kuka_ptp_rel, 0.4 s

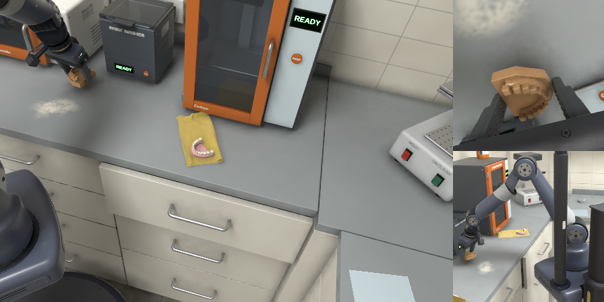R joints -60 41 86 -13 36 33, 353 453 50, 27 20 -94, -60 80 0, 62. Torso joints 534. Camera 196 -525 700, 43 56 -71, 85 -51 11

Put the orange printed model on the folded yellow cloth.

PTP_REL {A1 9.15, A2 -4.03, A3 5.13, A4 1.21, A5 -1.75, A6 -3.39}
GRIP(52.5)
